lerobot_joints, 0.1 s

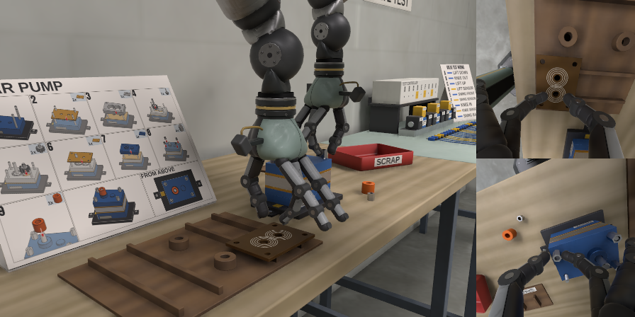R joints 86 16 -114 107 -66 -11 104, 414 -46 116, 0 0 -100, 26 97 0, 18, tips 0 -18 145, 23 102 129, 0 17 146, -23 101 131. L joints 80 47 -123 122 -58 -26 -22, 343 229 66, 0 0 -100, 100 -1 0, 23, tips 0 21 145, 23 -103 129, 0 -20 146, -23 -103 129. Torso joints 925. Base. Camera -32 737 287, 65 -73 -21, -75 -66 -1
{"right_j1.pos": 86.0, "right_j2.pos": 16.1, "right_j3.pos": -114.4, "right_j4.pos": 106.7, "right_j5.pos": -66.2, "right_j6.pos": -11.2, "right_j7.pos": 104.2, "right_grip.pos": 14, "right_thumb_x.pos": 0.0, "right_thumb_y.pos": -18.2, "right_thumb_z.pos": 144.6, "right_index_x.pos": 23.0, "right_index_y.pos": 102.3, "right_index_z.pos": 129.1, "right_middle_x.pos": 0.0, "right_middle_y.pos": 17.1, "right_middle_z.pos": 145.9, "right_ring_x.pos": -23.0, "right_ring_y.pos": 101.2, "right_ring_z.pos": 130.5, "left_j1.pos": 80.2, "left_j2.pos": 47.4, "left_j3.pos": -122.7, "left_j4.pos": 121.6, "left_j5.pos": -57.8, "left_j6.pos": -26.1, "left_j7.pos": -21.8, "left_grip.pos": 19, "left_thumb_x.pos": 0.0, "left_thumb_y.pos": 21.2, "left_thumb_z.pos": 144.6, "left_index_x.pos": 23.0, "left_index_y.pos": -102.6, "left_index_z.pos": 129.0, "left_middle_x.pos": 0.0, "left_middle_y.pos": -20.0, "left_middle_z.pos": 146.4, "left_ring_x.pos": -23.0, "left_ring_y.pos": -103.1, "left_ring_z.pos": 128.7, "t1.pos": 925.1, "forward.pos": 0.0, "left.pos": 0.0, "turn_left.pos": 0.0}

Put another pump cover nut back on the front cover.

{"right_j1.pos": 88.1, "right_j2.pos": 14.8, "right_j3.pos": -117.2, "right_j4.pos": 106.8, "right_j5.pos": -63.9, "right_j6.pos": -10.2, "right_j7.pos": 77.9, "right_grip.pos": 15, "right_thumb_x.pos": 0.0, "right_thumb_y.pos": -18.4, "right_thumb_z.pos": 144.5, "right_index_x.pos": 23.0, "right_index_y.pos": 102.7, "right_index_z.pos": 129.9, "right_middle_x.pos": 0.0, "right_middle_y.pos": 17.4, "right_middle_z.pos": 145.7, "right_ring_x.pos": -23.0, "right_ring_y.pos": 101.0, "right_ring_z.pos": 130.7, "left_j1.pos": 80.2, "left_j2.pos": 47.4, "left_j3.pos": -122.7, "left_j4.pos": 121.5, "left_j5.pos": -57.7, "left_j6.pos": -26.1, "left_j7.pos": -21.9, "left_grip.pos": 18, "left_thumb_x.pos": 0.0, "left_thumb_y.pos": 21.0, "left_thumb_z.pos": 144.5, "left_index_x.pos": 23.0, "left_index_y.pos": -102.9, "left_index_z.pos": 128.6, "left_middle_x.pos": 0.0, "left_middle_y.pos": -20.1, "left_middle_z.pos": 146.3, "left_ring_x.pos": -23.0, "left_ring_y.pos": -103.6, "left_ring_z.pos": 128.3, "t1.pos": 925.1, "forward.pos": 0.0, "left.pos": -0.1, "turn_left.pos": 0.0}
